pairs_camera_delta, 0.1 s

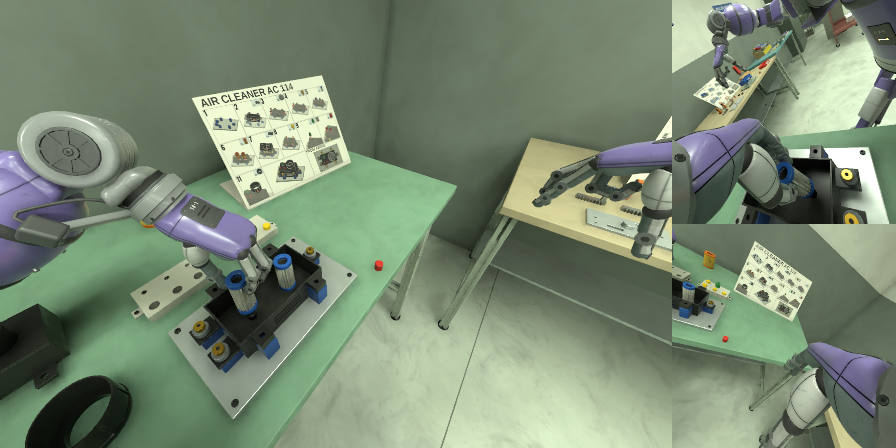R 350 -4 332, 0 76 66, -43 -59 68, 96, tips 15 -12 123, 23 106 124, 6 106 125, -10 41 66. L -145 85 354, 0 75 66, -100 -3 3, 25, tips 16 -25 124, 24 -64 125, 6 -65 126, -10 -44 55. Base. Head 0 41. Camera 1267, 0 -75 -66

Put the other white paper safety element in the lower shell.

R: position x=+0 y=+0 z=+0 rotation rx=+0.0 ry=+0.0 rz=+0.1 thumb thumb_x=+0 thumb_y=+0 thumb_z=+0 index index_x=+0 index_y=-1 index_z=+1 middle middle_x=+0 middle_y=+0 middle_z=+0 ring ring_x=+0 ring_y=+0 ring_z=+0 | L: position x=-1 y=+13 z=+13 rotation rx=+0.2 ry=+0.0 rz=+0.0 grip=-15 thumb thumb_x=+1 thumb_y=-14 thumb_z=-3 index index_x=-1 index_y=+7 index_z=-2 middle middle_x=+0 middle_y=+7 middle_z=-2 ring ring_x=+0 ring_y=+1 ring_z=+0 | base forward=+0 left=+0 turn_left=+0.0
